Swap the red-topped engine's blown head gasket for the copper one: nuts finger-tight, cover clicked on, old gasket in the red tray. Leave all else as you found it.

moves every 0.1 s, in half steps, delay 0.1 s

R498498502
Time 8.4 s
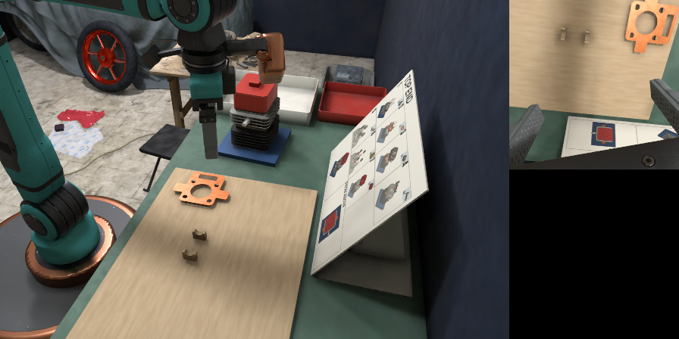C540 R480603395500600500491500600110

E491501
E469504
E436508
E401512
E373515
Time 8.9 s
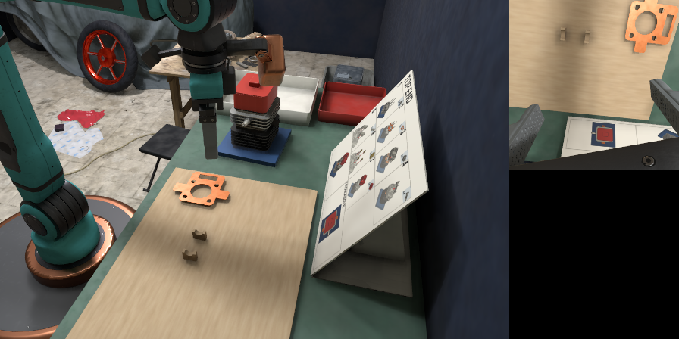C540 R480603395500600500491500600110

E356517
E352517
E362516
E384514
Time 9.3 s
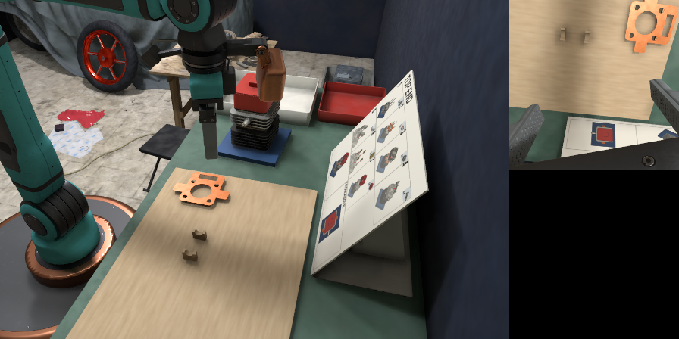C540 R480603395500600500491500600110

E418510
hold
hold
hold
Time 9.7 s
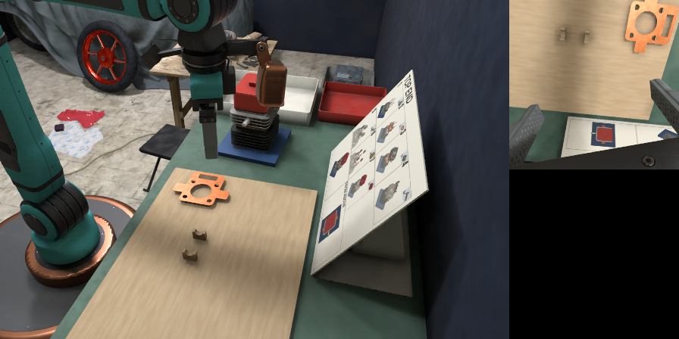C540 R480603395500600500491500600110

hold
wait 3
E507493
E529471
E562438
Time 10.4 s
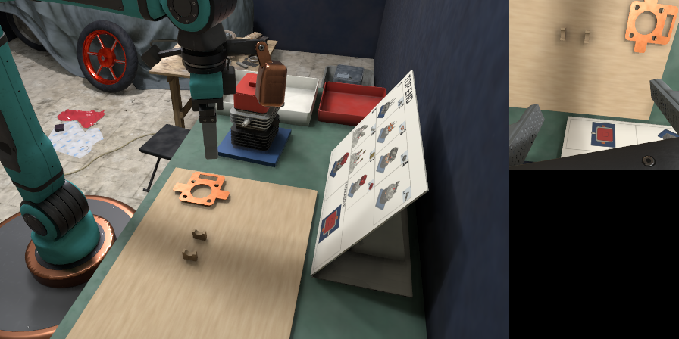C540 R480603395500600500491500600110

E593407
E611390
E607393
E583417
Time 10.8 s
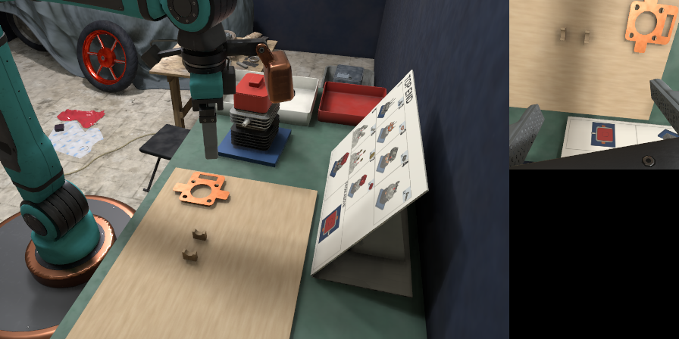C540 R480603395500600500491500600110

hold
hold
hold
hold
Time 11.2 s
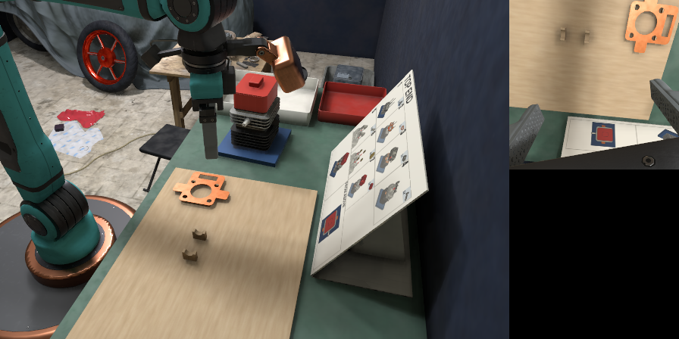C540 R480603395500600500491500600110

hold
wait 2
E498506
E492526
E483558
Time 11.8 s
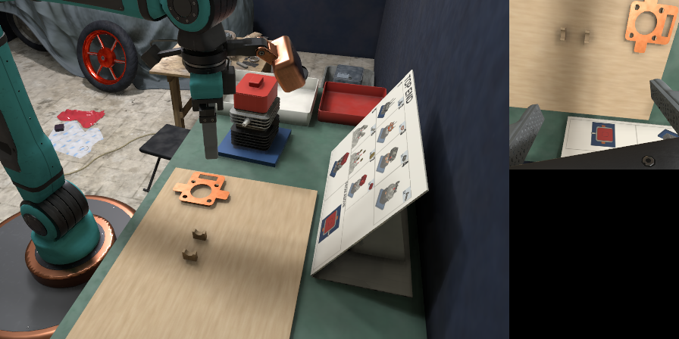C540 R480603395500600500491500600110

E472593
E463622
E458640
E457643
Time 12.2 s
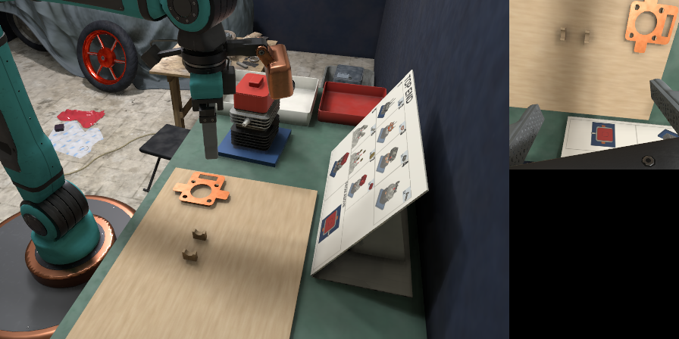C540 R480603395500600500491500600110

E461632
E468606
E479571
hold
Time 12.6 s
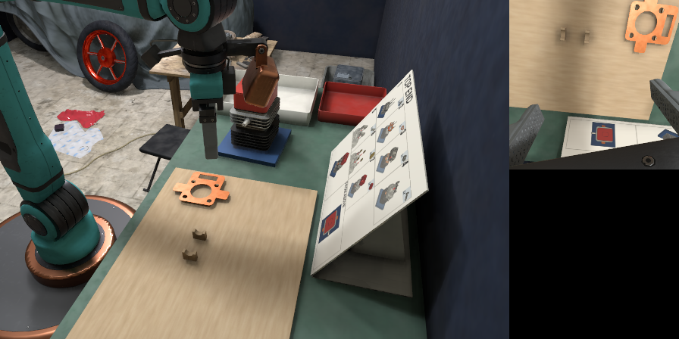C540 R480603395500600500491500600110

hold
hold
hold
hold
hold
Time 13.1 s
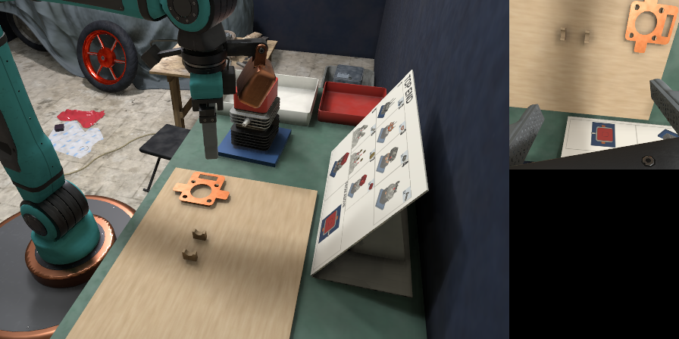C540 R480603395500600500491500600110

R502498520500502500460
R508502543500504500460
R516504576500508500460
R522508602500512498471
R527510628500516498500
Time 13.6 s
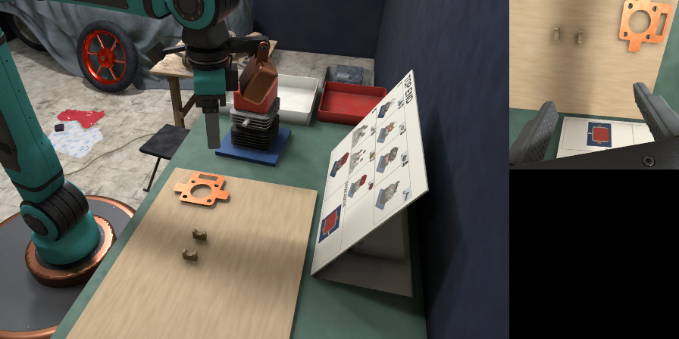C540 R481603400500600500493500600070

R533512648500520498500
R535514659500522500500
R536516664500524500500
R537516665502526500500
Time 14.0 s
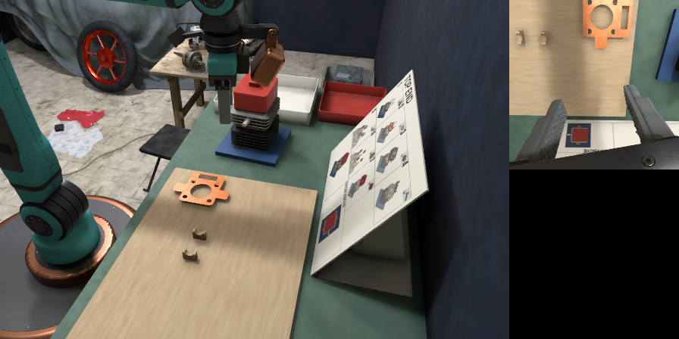C540 R486606421500600499503501600060

R537516666502528498500
R539516665502528498500
R537516664502526500500
R537518660502524500500
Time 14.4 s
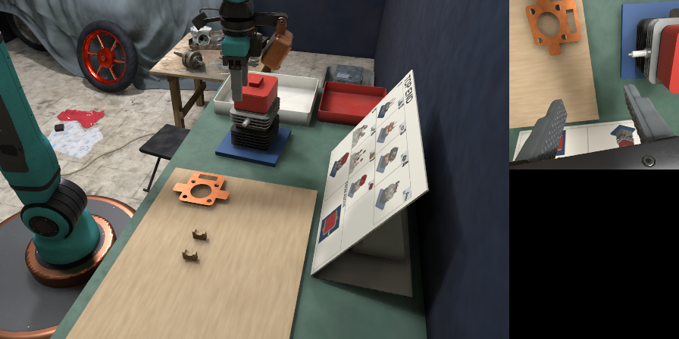C540 R492608447500600499518501598060

R533520650502520500500
R528522629502516500500
R523524604502512499500
R516526573502508499500
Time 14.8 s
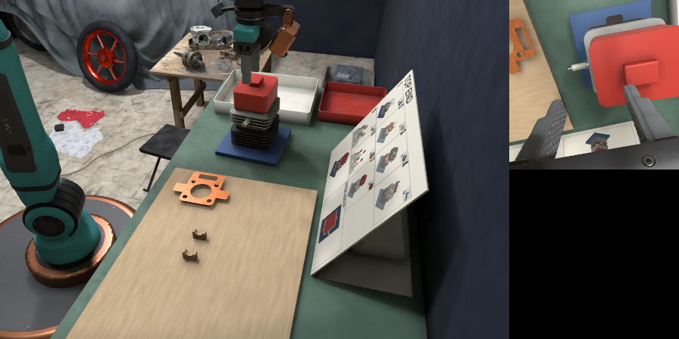C540 R498612472500600499529501596060

R511528547502506499500
R505520526
R501510510
hold
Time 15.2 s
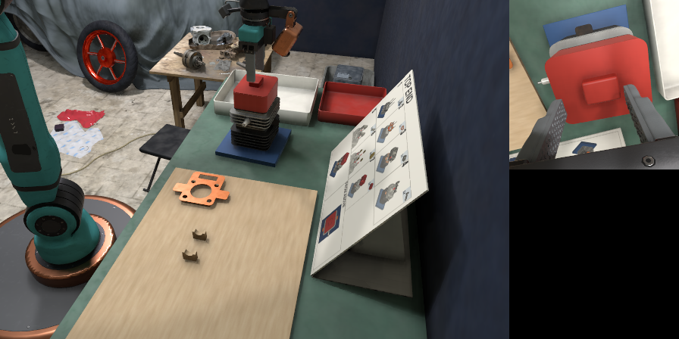C540 R500616482500600499533501594060

hold
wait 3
R496496499
hold
hold
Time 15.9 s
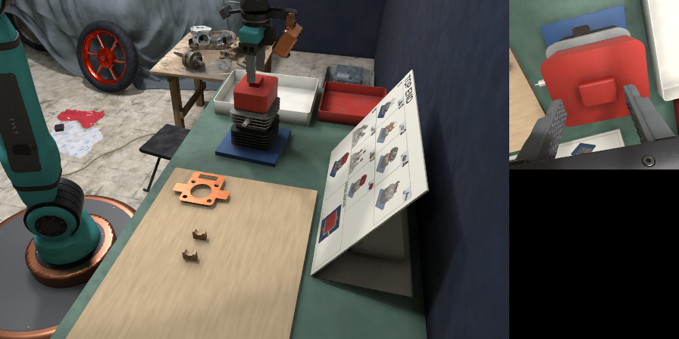C540 R500617482500600500533500594060

R500498500
R503498503
R506500504
R503500503
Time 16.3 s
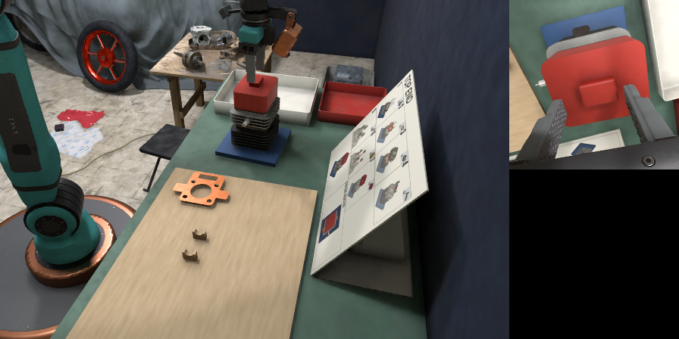C540 R500617482500600500533500594060

R501502502
R498506501
R497510499
R497512499
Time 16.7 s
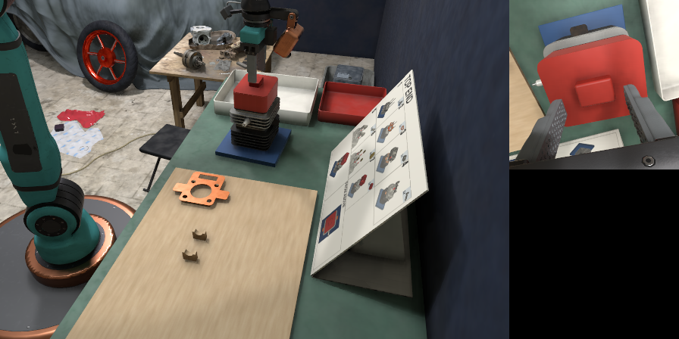C540 R501618483500600500533500594060

R497514499
R497514499
R498514501
R500512500
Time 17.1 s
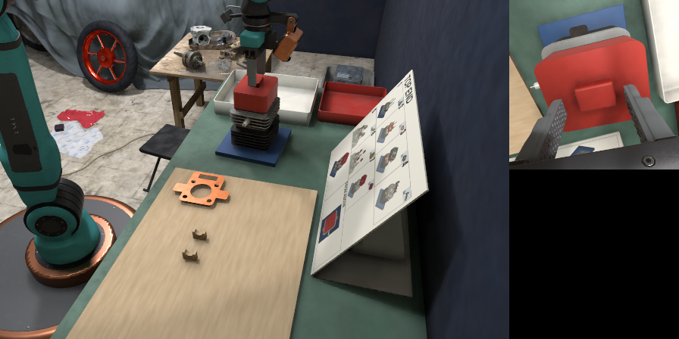C540 R501620483500600500533500594060

R500512500
R497512499
R497514499
R497514499
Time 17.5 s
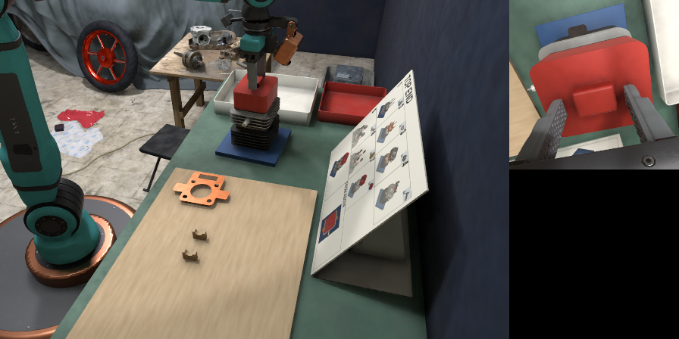C540 R501622483500600500533500594060

R497514499
R497498499
hold
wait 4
R500498500500500500460
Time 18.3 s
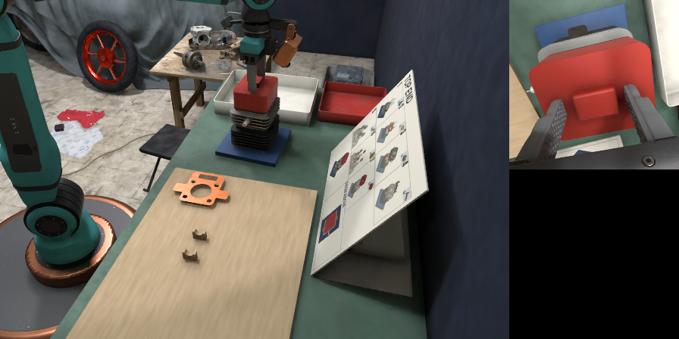C540 R501623482500600500533500594060

R500498500500500500460
R500498500500500500460
R497498497500500500460
hold
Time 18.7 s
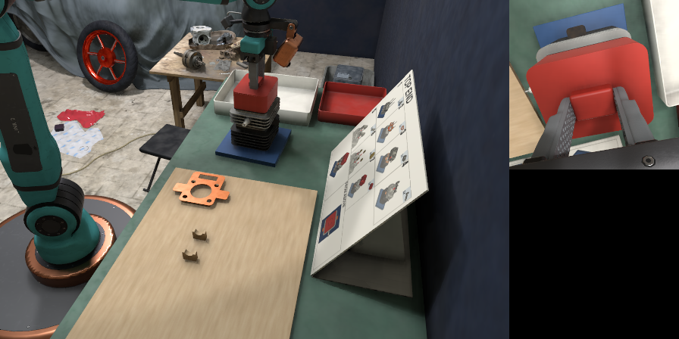C540 R501623483500600500533500594040

R497490497
R497480497
R497458497
R497438497
R497416499
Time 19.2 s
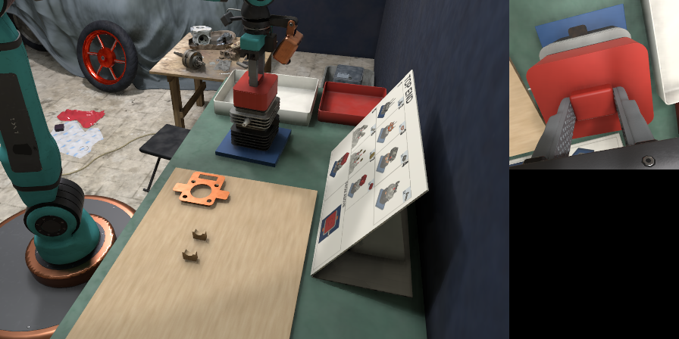C540 R501620482500600500533500594040

R497402497
R491412480
R483434457
R468466422
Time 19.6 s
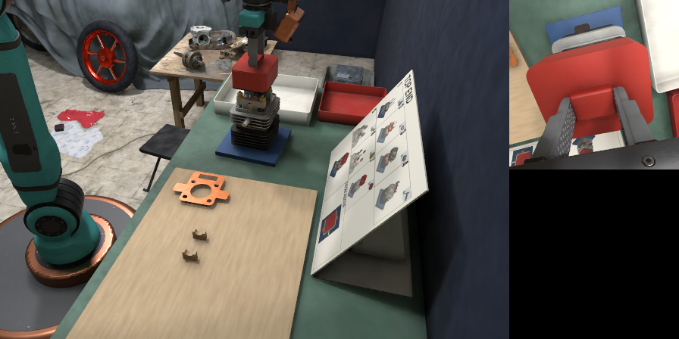C540 R500606481500600500533500594040

R457490390
R446512364
R440526349
R438534342
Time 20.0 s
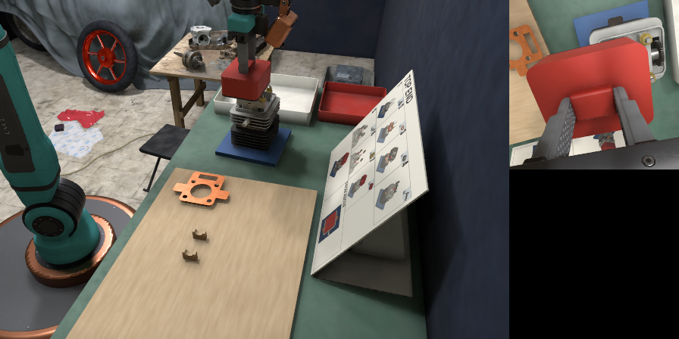C540 R494605464500600501533499594040

R436540338
R436540338
R436542336
R436540336
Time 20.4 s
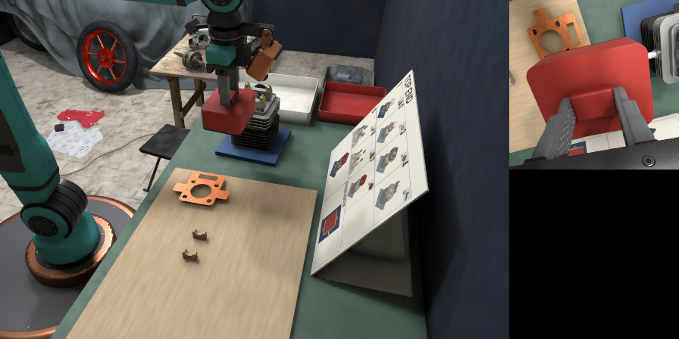C540 R484612439500600501533499594040

R434542337
R435540339
R434542339
R436540338
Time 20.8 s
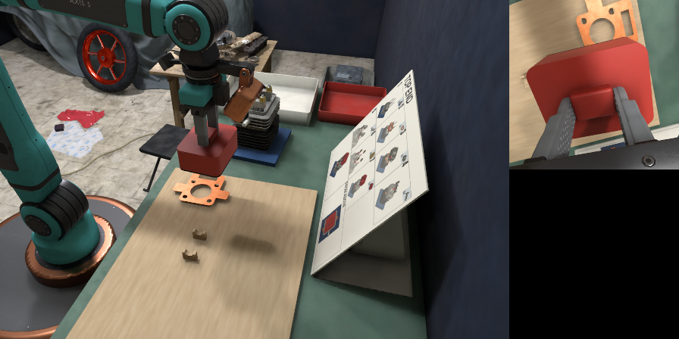C540 R474619413500600501533499594040

R436542338
R436540336
R436542336
R434544339
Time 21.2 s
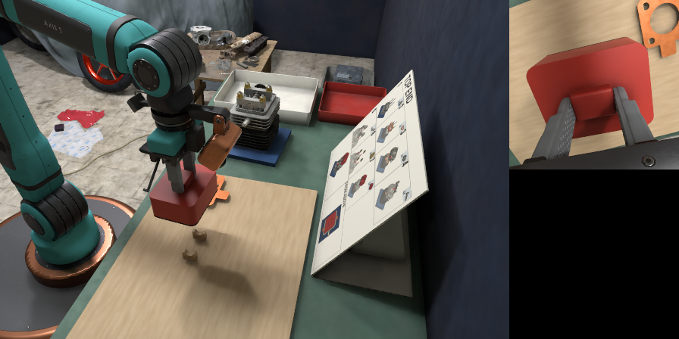C540 R465626387501600501533499594040

R435548340
R437554346
R443562357
R456576388
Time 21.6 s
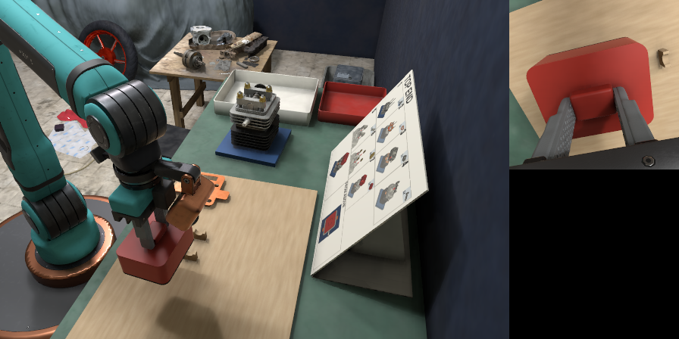C540 R455634361501600501533499594040

R468584422
R482582460
R490570482
R496552495
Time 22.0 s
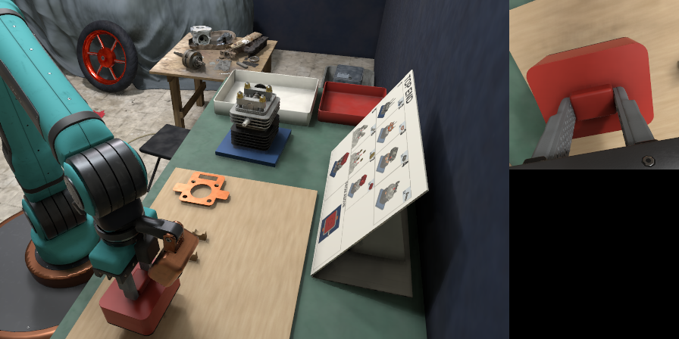C540 R450648349500600501533499594040

R498534501
R499518503
hold
hold
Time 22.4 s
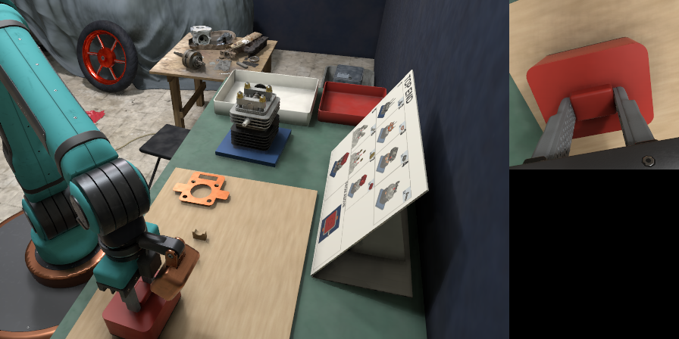C540 R450654348500600500533500594040

hold
hold
R498498501500500500514
hold
hold
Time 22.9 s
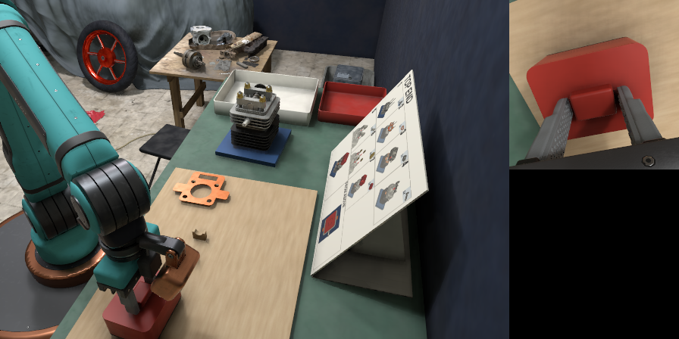C540 R450654348500600500533500594054

hold
R499496503
R499480503
R499460503
R501432510
R509410525500502500472
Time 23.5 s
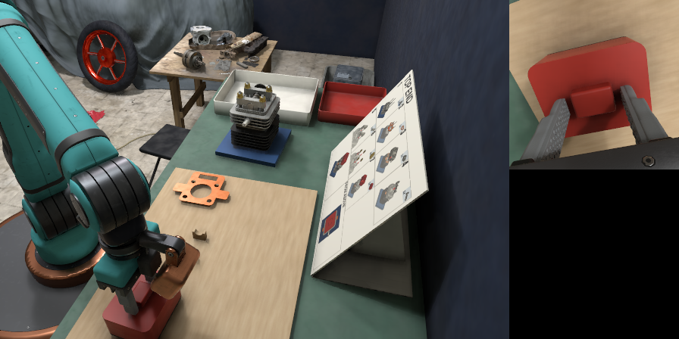C540 R450651348500600500533500594054

R523400558500510500500
R539400592500520500500
R553416626500536500500
R561432646500552500500
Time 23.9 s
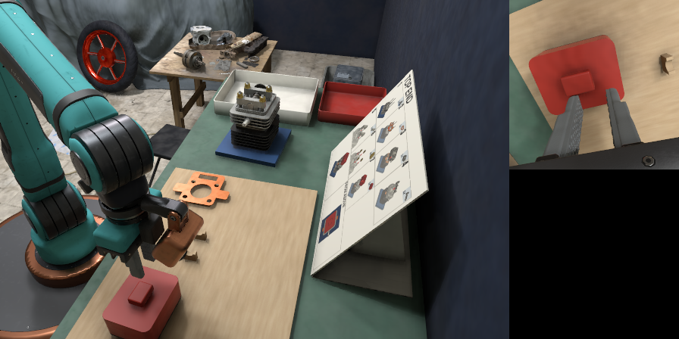C540 R453638355500600500537500593026

R566452657500566500500
R568464661502576499500
R570470663502582499500
R570472663502588499500
